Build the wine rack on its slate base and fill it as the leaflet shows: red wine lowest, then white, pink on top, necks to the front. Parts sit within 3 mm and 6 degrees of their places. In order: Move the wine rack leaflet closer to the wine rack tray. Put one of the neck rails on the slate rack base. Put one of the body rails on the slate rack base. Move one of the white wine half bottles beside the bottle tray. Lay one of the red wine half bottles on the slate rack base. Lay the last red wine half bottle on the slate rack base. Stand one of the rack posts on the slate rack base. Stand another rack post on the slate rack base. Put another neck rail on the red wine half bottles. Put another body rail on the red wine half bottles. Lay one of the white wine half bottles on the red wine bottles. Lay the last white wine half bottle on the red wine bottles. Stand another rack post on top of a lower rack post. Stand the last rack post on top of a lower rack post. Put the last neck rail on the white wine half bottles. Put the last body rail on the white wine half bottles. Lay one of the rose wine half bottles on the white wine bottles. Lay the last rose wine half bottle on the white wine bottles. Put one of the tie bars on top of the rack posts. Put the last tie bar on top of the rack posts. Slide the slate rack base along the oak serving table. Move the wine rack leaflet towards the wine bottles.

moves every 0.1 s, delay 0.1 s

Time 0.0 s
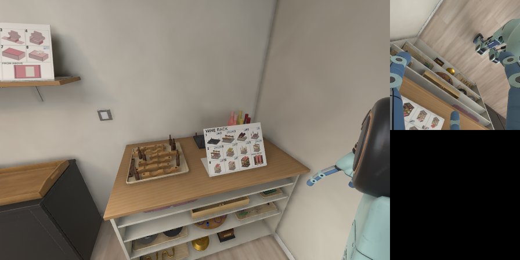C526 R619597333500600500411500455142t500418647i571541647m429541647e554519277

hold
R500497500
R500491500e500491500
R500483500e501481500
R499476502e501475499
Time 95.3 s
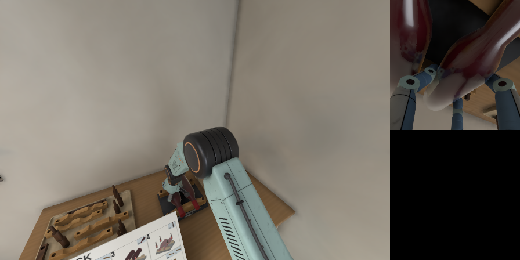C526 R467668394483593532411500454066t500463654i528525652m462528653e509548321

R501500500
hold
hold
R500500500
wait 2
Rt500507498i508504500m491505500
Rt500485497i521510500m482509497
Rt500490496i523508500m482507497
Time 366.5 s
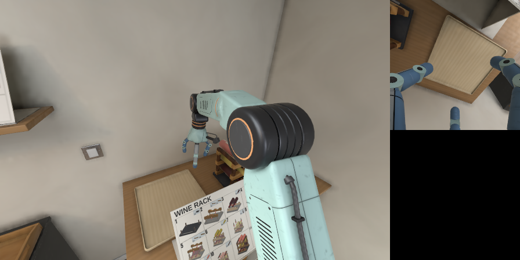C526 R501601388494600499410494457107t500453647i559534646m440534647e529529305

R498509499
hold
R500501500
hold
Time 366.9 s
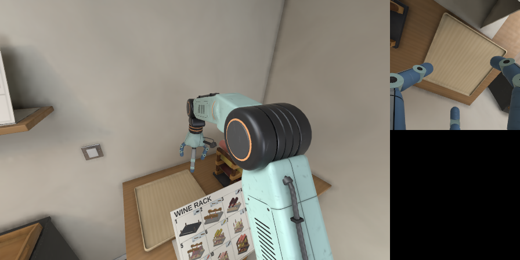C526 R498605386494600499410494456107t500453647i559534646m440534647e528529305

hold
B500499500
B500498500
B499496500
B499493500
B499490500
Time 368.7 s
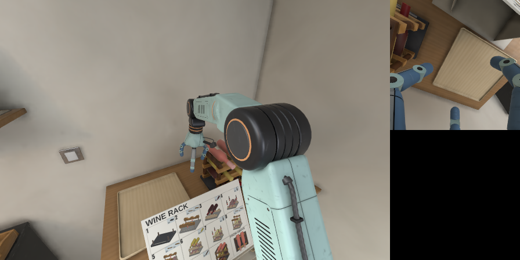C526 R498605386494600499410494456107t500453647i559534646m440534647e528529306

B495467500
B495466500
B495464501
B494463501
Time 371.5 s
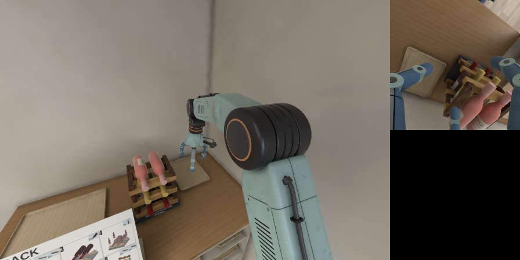C526 R498605386494600499410494456107t500453647i559534646m440534647e530529306

B497479500
B497481500
B498482500
B498484500
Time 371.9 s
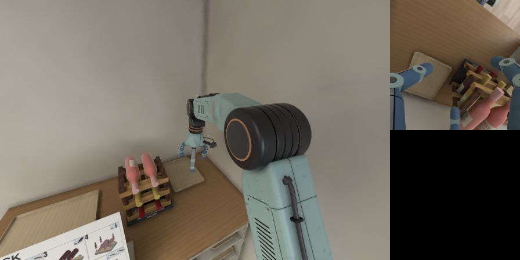C526 R498605386493600499410494456107t500453647i559534646m440534647e529529306

B498487500
B498490500
R499500499 B499492500
B499494500
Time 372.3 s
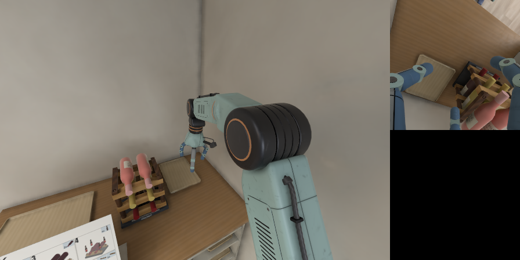C526 R498605386493600499410494456107t500453647i559534646m440534647e528529305

B499496500
hold
hold
hold
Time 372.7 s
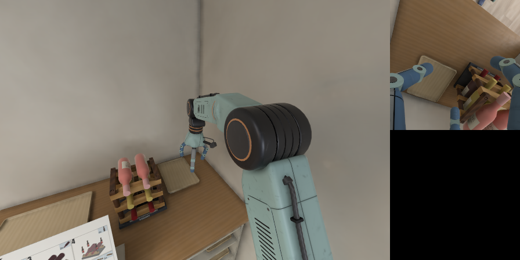C526 R498605386493600499410494456107t500453647i559534646m440534647e528529305

hold
hold
R499503495499499499500
R498505487498499498500
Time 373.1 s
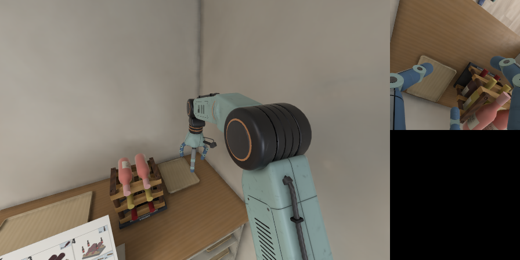C526 R498605386494600499410494456107t500453647i559534646m440534647e528529305

R502505476498499493500
R509504466498498487500
R523499461501499480500
R537494462505501474500
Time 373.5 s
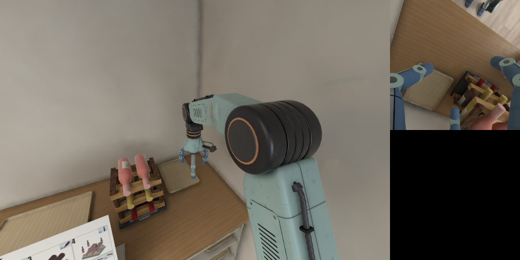C526 R500607376504600496411502454107t500453647i559534646m440534647e528526300

R546490466508502471500
R549489470510501469500
R546489476513498469500
R541488482515496468500
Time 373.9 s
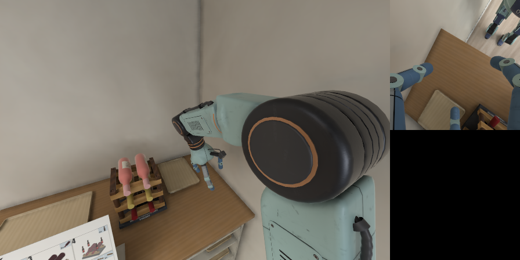C526 R516604364538593505417536457107t500453647i559534646m440534647e531520285

R532488489516493470500
R522490496517489472500
R510492502518485475500
R499495506518482477500
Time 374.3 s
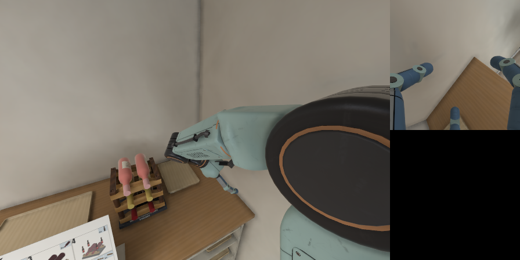C526 R534598357574560532450580466107t500453647i559534646m440534647e533518277

R485499509516479480500
R474505512515475483500
R462512512513472486500
R454519511511471488500
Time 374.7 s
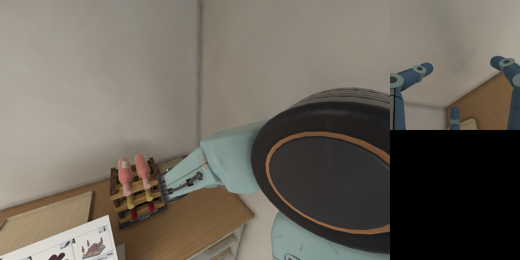C526 R529596362571525566485597479107t500453647i559534646m440534647e528519278

R450525508508472491500
R447530505505472494500
R449532502502475496500
R451535500500476497500
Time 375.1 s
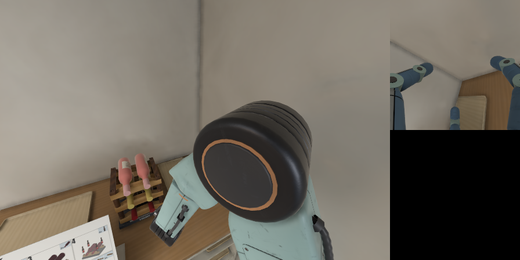C526 R510604366544508589505599489107t500453647i559534646m440534647e514524286

R453537497499478499500
R454539494498479500500
R455541491497479500500
R457540488496480501500
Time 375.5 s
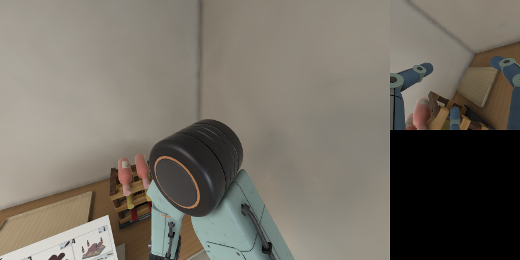C526 R487620365512506599511599493107t500453647i559534646m440534647e499534293

R459541486495482502500
R460543485494483502500
R461544484493483502500
R463544483493484502500
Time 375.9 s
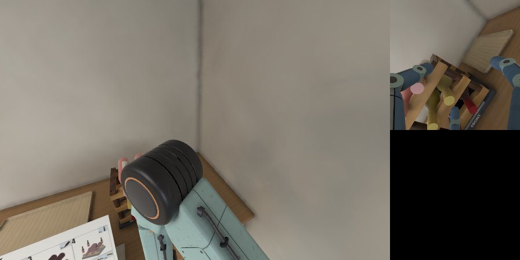C526 R466640359480513597512599489107t500453647i559534646m440534647e486545297

R466544483494486502500
R469543485494488502500
R473540489495491502500
R478533495497494501500
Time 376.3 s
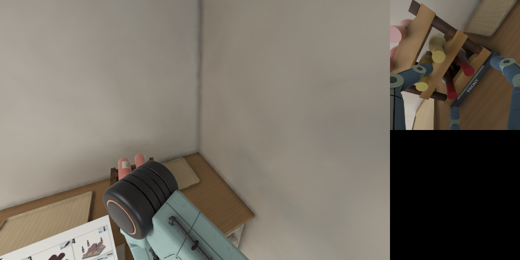C526 R450659351460520590511598483107t500453647i559534646m440534647e475559299

R485523504499497501500
R491514511500500502500
R494508512
R496503509
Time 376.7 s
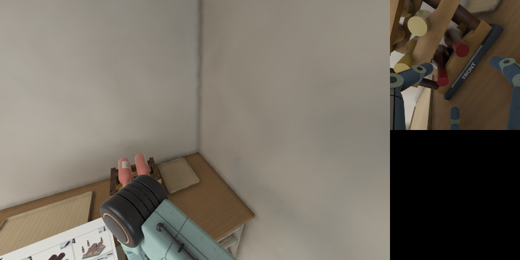C526 R443669351455521587510598481107t500453647i559534646m440534647e470570301

R499501505
hold
R500500500
hold
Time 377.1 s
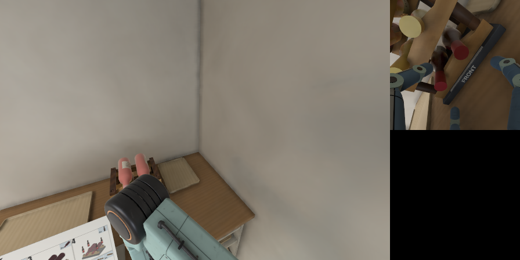C526 R441671354456521587509598481107t500453647i559534646m440534647e470571303

hold
hold
hold
R499500499
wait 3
Rt500513499
hold
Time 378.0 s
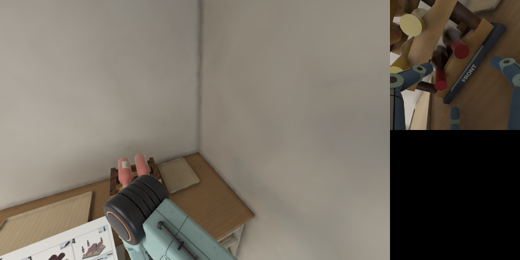C526 R441671354456521587509598481107t500453647i559534646m440534647e470571302

Rt500511500
Rt500504500
hold
hold
hold
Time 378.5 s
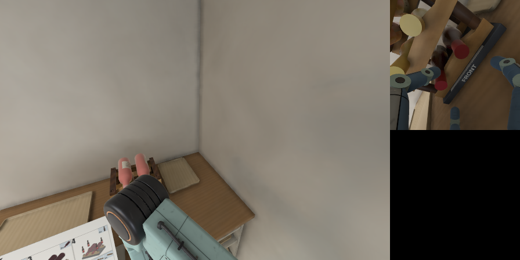C526 R441671354456521587509598481099t500466647i559534646m440534647e470571303

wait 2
R499501503
R498502506
R496504508
R494505510
R494506511
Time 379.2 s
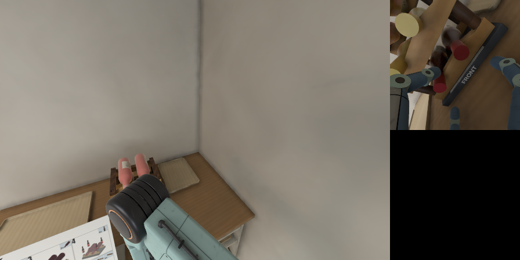C526 R440672356456521587510598481099t500466647i559534646m440534647e470572304

R495506511
R495505510
R496503509
R496502509
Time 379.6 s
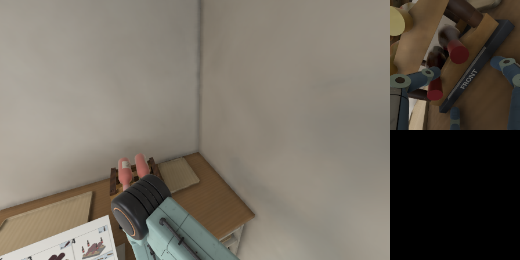C526 R438674361456521587509598481099t500466647i559534646m440534647e471574306

R496501508
R497500506
R497499505
R497499505
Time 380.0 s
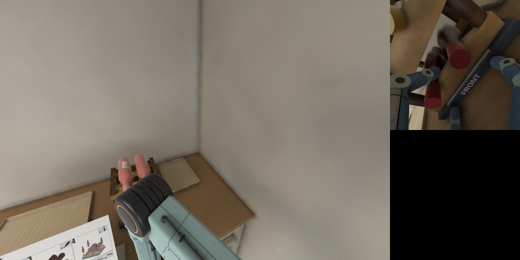C526 R436675364456521587509598481099t500466647i559534646m440534647e471575308

R498500505
R498500505
R497499507i501500501
R496499508
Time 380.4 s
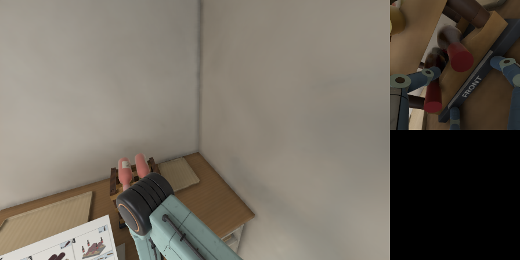C526 R435675366456522587510598481099t500466647i559534646m440534646e472575309

R495500510i502499502
R494501512502500501500i502498502m501498501
R494501514i502496502m501496502
R493501516i502494501m500494502
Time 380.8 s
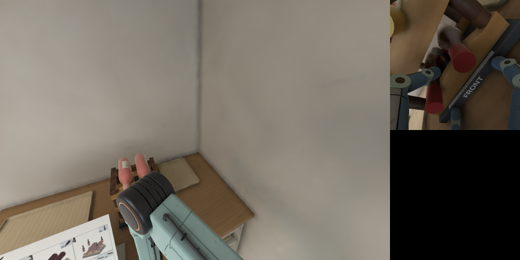C526 R435674367457523587510597480100t500466647i560536647m440536646e472574310

R492501518
R491501520
R490501522i500497500m500498501
R489501524i500495500m500496501
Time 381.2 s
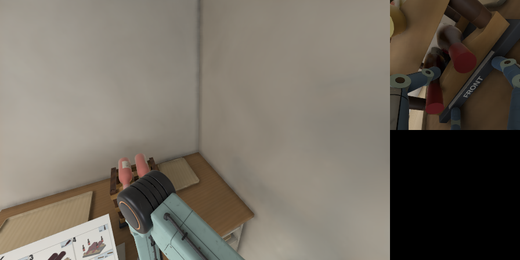C526 R434674367457525587511597478100t500466646i560537646m440536646e472573310

R488501525i500493500m500494502
R487502526i501489502m501490503
R486502527i502485504m503486505
R486502527i501482505m501484505
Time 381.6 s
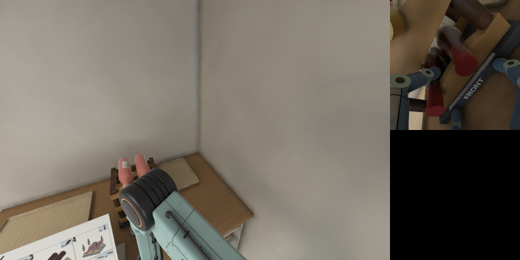C526 R434674369456526586512596477102t500466646i559539644m439538645e473572311

R487502525
R488501523
hold
R489499521
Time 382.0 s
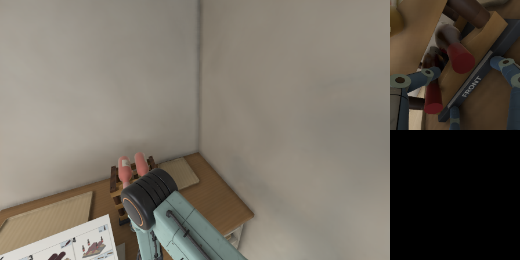C526 R433675371456526586512596477099t500466646i559534647m440534648e473573312

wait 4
R489499521
R489499522
R488499524
R487499525
R486499527
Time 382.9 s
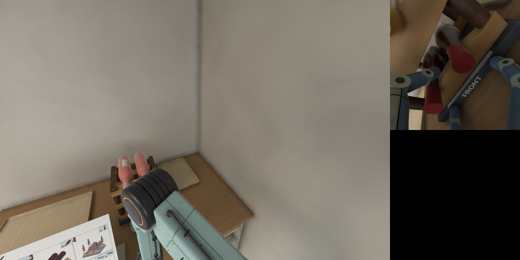C526 R433675371456527586512596476099t500466647i559535647m440534648e473573312

R486499528
R485499528
R485499529
R485499530
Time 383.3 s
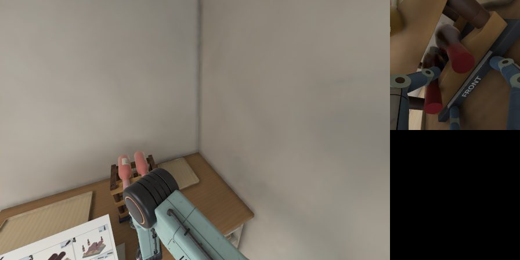C526 R431675374456526586512597477099t500466647i559534647m439534648e474573313

R484499531
R483499533
R482499534
R482499535
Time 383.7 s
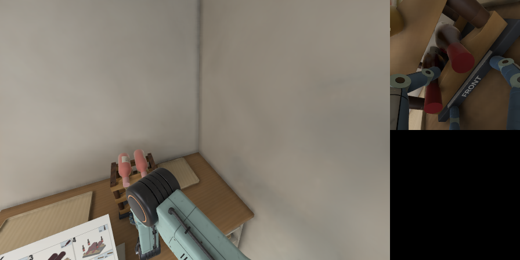C526 R429675378456526586512597477098t500466647i559534647m440534648e474575315

R482499536
R482499537
R482499537
R482498537
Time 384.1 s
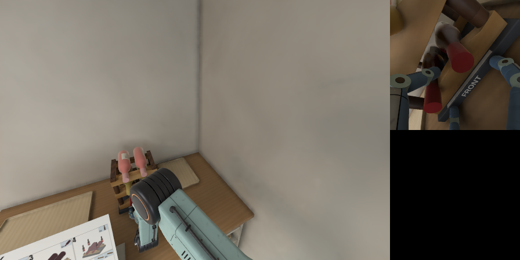C526 R425675385456526586512597477098t500466647i559534648m440533648e475577317

R482498537
R482498536
R483498535
R484497533
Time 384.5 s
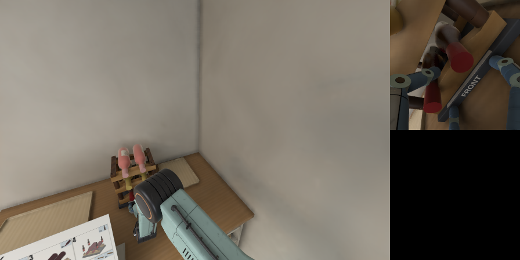C526 R421675393456526586512597477098t500466647i559533648m439533648e476580319

R485497531
R486497530
R486497529
R487498527
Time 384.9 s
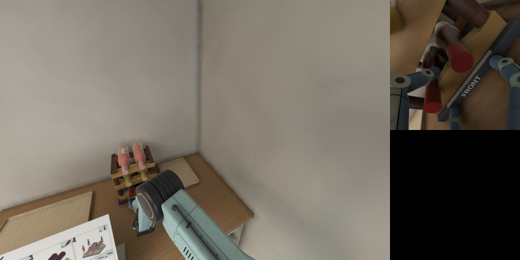C526 R418675399456526586512597477098t500466647i559533648m439533648e476582321

R488498525
R489498524
R489498524
R488498524
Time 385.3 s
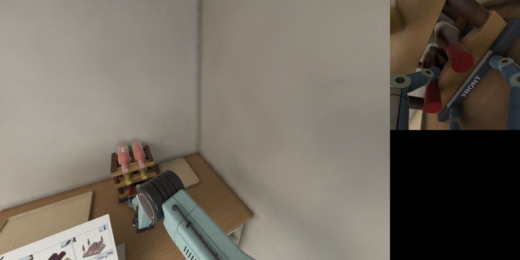C526 R417675402456526586512597477098t500466647i559533648m440533648e476583322

R488498524
hold
hold
R491498520
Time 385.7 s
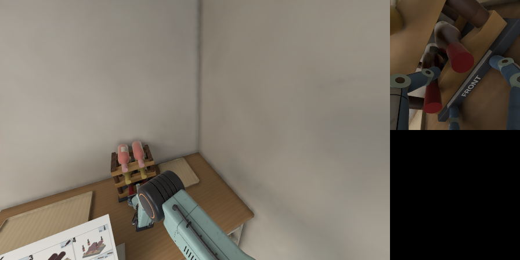C526 R416675403456526586512596477098t500466647i559533648m440533648e477583322

hold
hold
R493498516
R495498511
R499498503
